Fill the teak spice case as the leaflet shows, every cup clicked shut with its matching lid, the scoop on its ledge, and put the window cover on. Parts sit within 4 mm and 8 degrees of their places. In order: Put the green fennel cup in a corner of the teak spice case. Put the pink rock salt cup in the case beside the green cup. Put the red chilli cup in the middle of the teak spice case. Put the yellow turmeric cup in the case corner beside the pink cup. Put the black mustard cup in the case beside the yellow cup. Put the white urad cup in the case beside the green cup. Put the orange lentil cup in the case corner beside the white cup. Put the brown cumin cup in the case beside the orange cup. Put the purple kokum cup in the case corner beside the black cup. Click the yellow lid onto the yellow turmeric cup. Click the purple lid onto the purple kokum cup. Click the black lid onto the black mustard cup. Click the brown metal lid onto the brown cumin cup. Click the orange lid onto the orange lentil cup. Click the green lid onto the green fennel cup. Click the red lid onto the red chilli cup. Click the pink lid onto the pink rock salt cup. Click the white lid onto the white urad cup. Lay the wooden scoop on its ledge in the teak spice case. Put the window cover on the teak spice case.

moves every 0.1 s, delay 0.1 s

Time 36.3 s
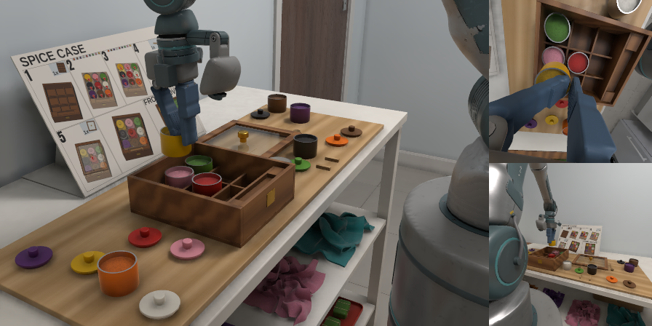C523 R474578464506600497583493445005e551467450

R494522493500497501500
R501513500
R501506501
hold
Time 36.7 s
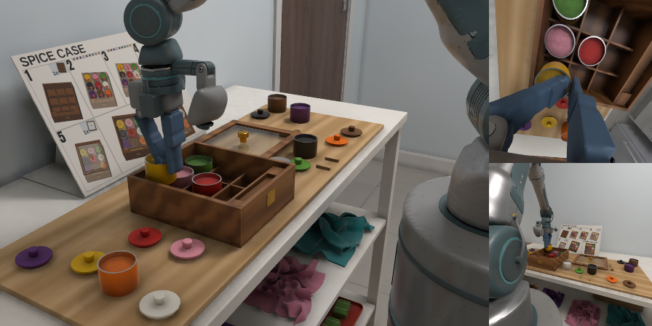C523 R469588459506600497587493451005e544471449

hold
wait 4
R502499500
R503499501
hold
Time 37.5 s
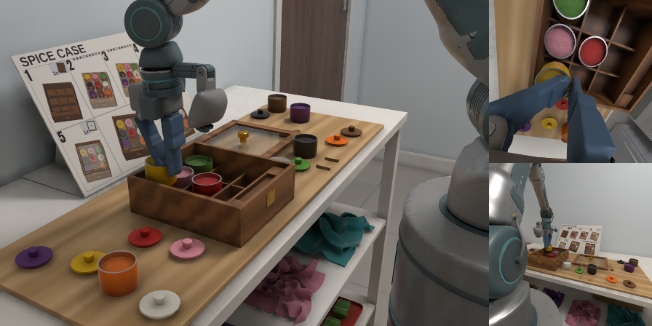C523 R469589459506600497587493450005e544471449

R502498501
hold
hold
R496501499499500500500
R491505499498500499500
